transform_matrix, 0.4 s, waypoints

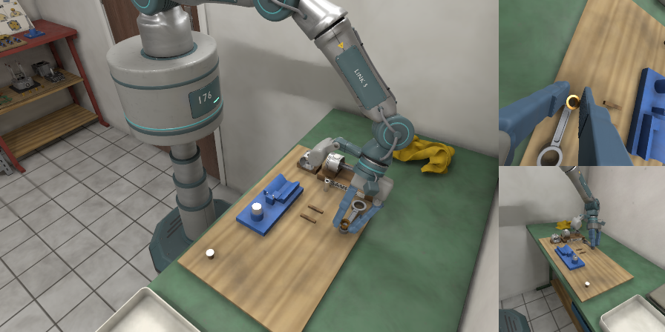R 684 -148 49, -16 -46 -87, -98 -1 18, 21. Camera 802 -681 675, -44 62 -65, 83 55 -4
matrix: 0.092 -0.983 -0.159 0.684 -0.889 -0.009 -0.458 -0.148 0.449 0.183 -0.874 0.049; gripper: 0.021

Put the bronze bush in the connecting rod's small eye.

matrix: 0.090 -0.986 -0.141 0.683 -0.821 0.007 -0.571 -0.146 0.564 0.167 -0.808 0.045; gripper: 0.000
